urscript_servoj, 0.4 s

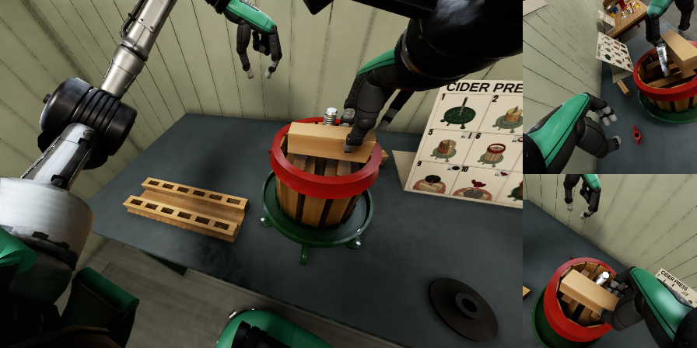R joints 104 30 -64 123 67 -101 79, 441 11 293, 1 12 -99, 99 13 2, 28, tips 16 24 124, 22 67 126, 4 67 125, -12 67 122, -28 63 109. L joints 98 42 -48 69 96 -96 -36, 608 230 321, 0 0 -100, -42 91 0, 26, tips 14 -22 124, 24 -62 125, 7 -62 125, -10 -42 56, -21 -41 51. Torso joints 169. Base. Camera 176 35 470, 60 32 -73, 38 -92 -9
servoj([1.8136, 0.5234, -1.1236, 2.1384, 1.1656, -1.7544, 1.3874]) # right
rq_move(181) # right
set_thumb([0.016, 0.024, 0.124]) # right
set_index([0.022, 0.067, 0.126]) # right
set_middle([0.004, 0.067, 0.125]) # right
set_ring([-0.012, 0.067, 0.122]) # right
set_little([-0.028, 0.063, 0.109]) # right
servoj([1.7181, 0.7250, -0.8428, 1.2012, 1.6672, -1.6719, -0.6366]) # left
rq_move(187) # left
set_thumb([0.014, -0.022, 0.124]) # left
set_index([0.024, -0.062, 0.125]) # left
set_middle([0.007, -0.062, 0.125]) # left
set_ring([-0.010, -0.042, 0.056]) # left
set_little([-0.021, -0.041, 0.051]) # left
set_torso([0.169])
set_base([0.000, 0.000, 0.0000])

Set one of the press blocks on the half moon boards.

servoj([1.8065, 0.5178, -1.1330, 2.1281, 1.1513, -1.7440, 1.3834]) # right
rq_move(220) # right
set_thumb([0.016, 0.053, 0.114]) # right
set_index([0.021, 0.049, 0.120]) # right
set_middle([0.004, 0.059, 0.122]) # right
set_ring([-0.012, 0.062, 0.121]) # right
set_little([-0.028, 0.064, 0.109]) # right
rq_move(186) # left
set_thumb([0.015, -0.022, 0.124]) # left
set_index([0.024, -0.063, 0.125]) # left
set_middle([0.007, -0.063, 0.125]) # left
set_ring([-0.010, -0.043, 0.056]) # left
set_little([-0.021, -0.041, 0.052]) # left
set_base([0.000, 0.000, 0.0001])
